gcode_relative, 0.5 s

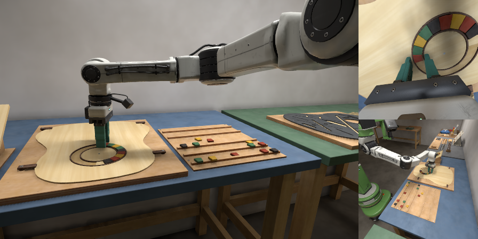R 890 236 22, 1 0 -100, -92 38 -1, 34. Base. Camera 167 315 295, 87 -42 -27, -43 -90 4

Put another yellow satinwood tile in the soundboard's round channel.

G91 G1 X-3.1 Y-52.6 Z27.5 A0.0 B0.1 C4.1 S33.6
